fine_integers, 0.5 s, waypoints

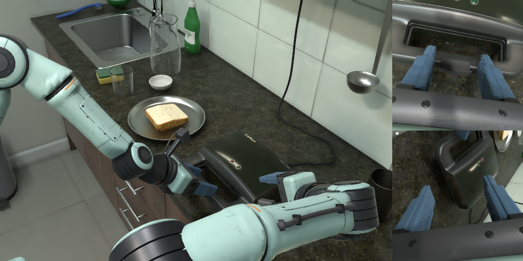R 513 -103 1057, 11 75 -65, 13 64 76, 70. L 484 100 950, 76 0 -65, 0 -100 0, 60. Camera 92 -478 1630, 43 67 -60, 84 -54 1
51254,-10257,105660,2579,28053,12904,7002,48409,10011,94996,28466,-42,13210,6020

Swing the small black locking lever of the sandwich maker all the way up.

51258,-10231,105647,2586,28064,12898,7002,45128,9965,98460,28474,-37,13205,8020
